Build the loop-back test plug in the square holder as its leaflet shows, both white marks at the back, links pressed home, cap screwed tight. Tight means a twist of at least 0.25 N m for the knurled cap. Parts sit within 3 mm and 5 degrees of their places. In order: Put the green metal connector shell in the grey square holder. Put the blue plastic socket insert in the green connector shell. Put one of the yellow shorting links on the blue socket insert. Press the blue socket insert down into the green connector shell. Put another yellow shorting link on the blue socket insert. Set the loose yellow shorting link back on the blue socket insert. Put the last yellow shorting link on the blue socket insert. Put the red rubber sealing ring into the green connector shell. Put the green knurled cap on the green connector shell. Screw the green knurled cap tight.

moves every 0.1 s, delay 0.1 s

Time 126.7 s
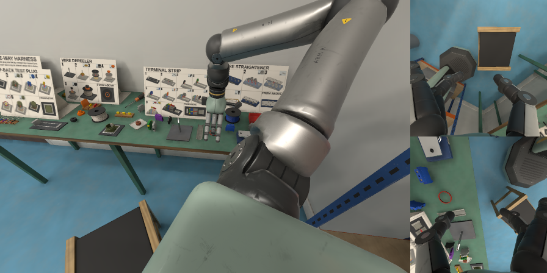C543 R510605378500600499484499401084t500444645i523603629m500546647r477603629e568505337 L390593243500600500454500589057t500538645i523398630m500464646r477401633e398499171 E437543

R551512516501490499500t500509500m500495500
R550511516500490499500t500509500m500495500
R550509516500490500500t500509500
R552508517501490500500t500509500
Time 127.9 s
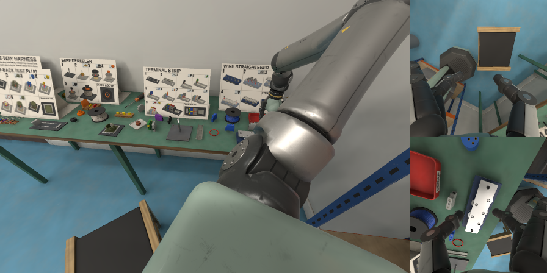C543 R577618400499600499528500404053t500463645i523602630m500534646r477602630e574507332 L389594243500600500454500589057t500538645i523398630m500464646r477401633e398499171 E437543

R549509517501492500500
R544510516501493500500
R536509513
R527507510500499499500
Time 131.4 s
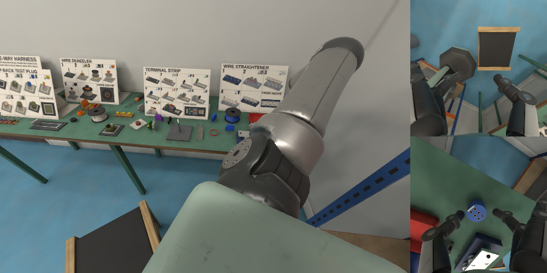C543 R607639409500600500540500408053t500464645i523602630m500534646r477602630e575529345 L389593243500600500454500589057t500538645i523398630m500464646r477401633e398499171 E437543

R500499501t500507500m500493500
Rt500510500m500490500
Rt500512500m500489500
Rt500503500i500500499m500496500r500500499
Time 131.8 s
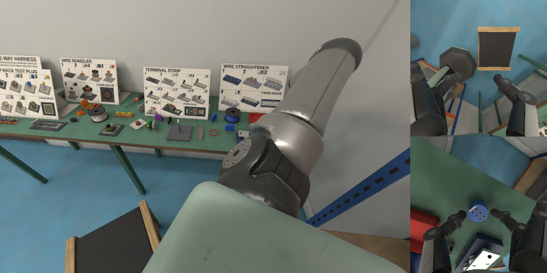C543 R607639410500600500540500408043t500468645i523602630m500529646r477602630e574529346 L389593243500600500454500589057t500538645i523398630m500464646r477401633e398499171 E437543

Rt500506499i500498501m500491498r500498501
Rt500510497i500495504m500484495r500495504
Rt500512496i500494505m500481493r500494505
R500499499t500514496i500495504m500480494r500495504
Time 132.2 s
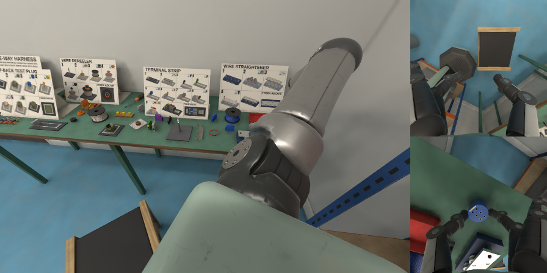C543 R607639410500600500540500408034t500472645i523597634m500524646r477597634e574529346 L389593243500600500454500589057t500538645i523398630m500464646r477401633e398499171 E437543

Ri500496503m500481494r500496503
hold
Ri500497502r500497502
hold
R500492499
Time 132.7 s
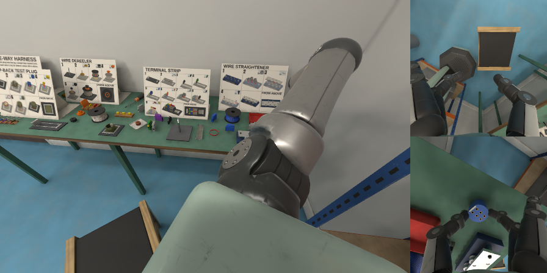C543 R607639410500600500540500408033t500473645i523590639m500524646r477590639e574529346 L389593243500600500454500589057t500538645i523398630m500464646r477401633e398499171 E437543

R500479499
R493467498i500498501r500498501
R481461498
R468462498
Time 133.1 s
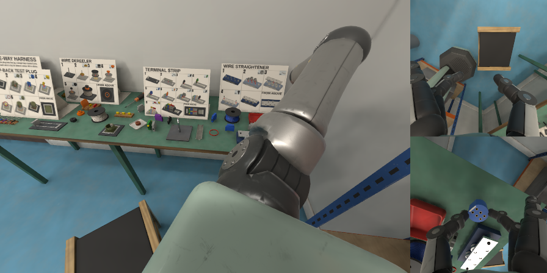C543 R604629409500600500540500408033t500473645i523588641m500524646r477588641e573524344 L389593242500600500454500589057t500538645i523398630m500464646r477401633e397499170 E437543

R458471496i500497502r500497502e495475489
R451479495e496479489
R448485495
R446488495
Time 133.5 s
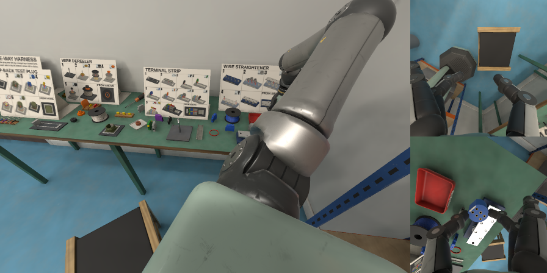C543 R585618409500600500540500408033t500473645i523585642m500524646r477585642e571512339 L389594243500600500454500589057t500538645i523398630m500464646r477401633e398499171 E437543

R446489496i500501499r500501499
R446490496
R445492495
R446493493i500498501r500498501
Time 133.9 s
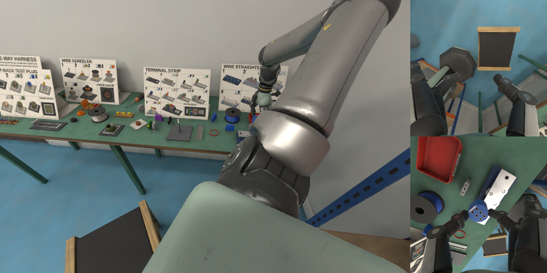C543 R561614407500600500540500408033t500473645i523585642m500524646r477585642e567506338 L389594243500600500454500589057t500538645i523398630m500464646r477401633e398499171 E437543

R445493491
R445493490
R445493489i500497501r500497501
R447493490
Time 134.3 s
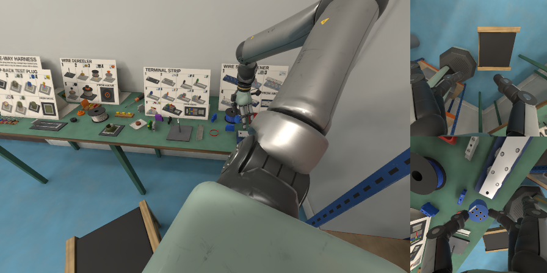C543 R537611404500600500540500408033t500473645i523584643m500524646r477583643e564505340 L390594243500600500454500589057t500538645i523398630m500464646r477401633e398499171 E437543

R447493491
R446493491i500497501r500497501
R449492491
R448491490
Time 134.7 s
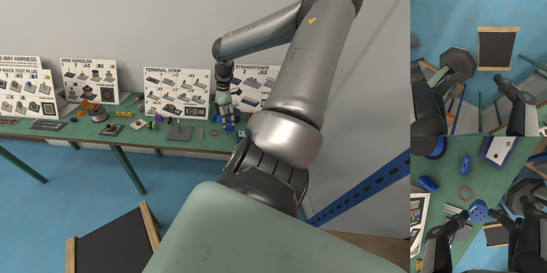C543 R513609401500600500540500408033t500473645i523580644m500524646r477580644e557505345 L390594243500600500454500589057t500538645i523398630m500464646r477401633e398499171 E437543

R448490488
R449489487
R451488486
R457490487
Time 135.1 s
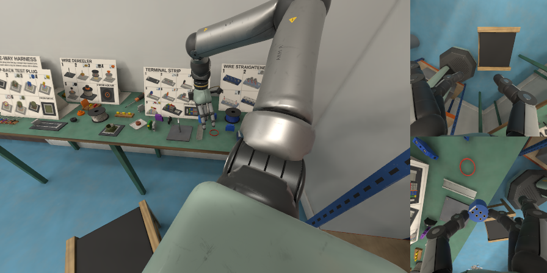C543 R491605396501600500540500408033t500473645i523579644m500524646r477579644e547506350 L390594243500600500454500589057t500538645i523398630m500464646r477401633e398499171 E437543

R467493488
R480495492
R492497496
hold
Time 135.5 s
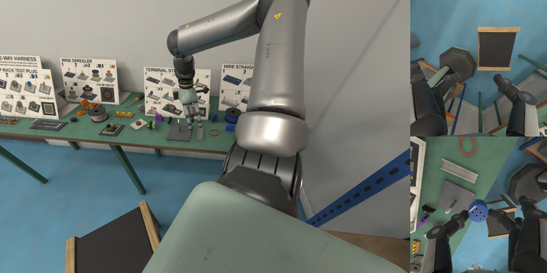C543 R478602392501600500540500408033t500473645i523579644m500524646r477579644e538504352 L390594243500600500454500589057t500538645i523398630m500464646r477401633e398499171 E437543

hold
hold
hold
B500498502
B500497503
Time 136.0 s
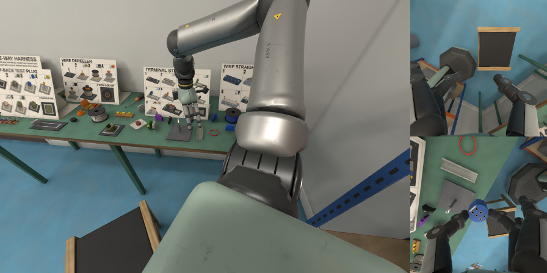C543 R478602392500600500540500408033t500473645i523579644m500524646r477579644e537504352 L390594243500600500454500589057t500538645i523398630m500464646r477401633e398499171 E437543

hold
B500499501
B500498502
B500497504
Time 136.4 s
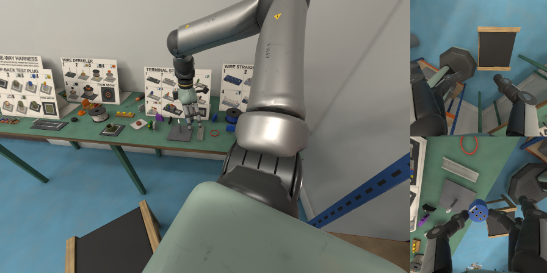C543 R478603392500600499540499408033t500473645i523579644m500524646r477579644e537504352 L390594243500600500454500589057t500538645i523398630m500464646r477401633e398499170 E437543

B500496505
B500495505
B500494506
B500494508
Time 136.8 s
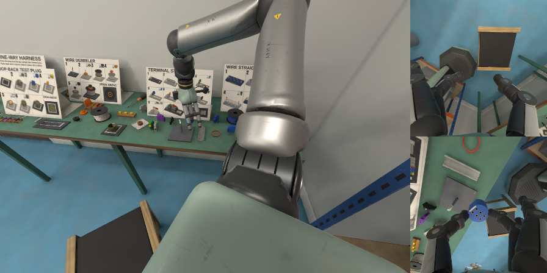C543 R478602392500600500540500408033t500473645i523579644m500524646r477579644e538504352 L390594243500600500454500589057t500538645i523398630m500464646r477401633e398499171 E437543

B500493509
R500498498 B501492510
B501491510
B500491511
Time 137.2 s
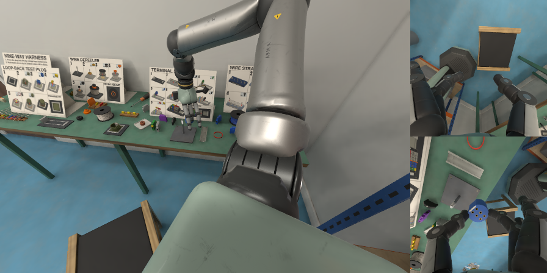C543 R478602392500600500540500408033t500473645i523579644m500524646r477579644e537504352 L390594243500600500454500589057t500538645i523398630m500464646r477401633e398499171 E437543

B500490511
B500489512
B500489512
B500490512
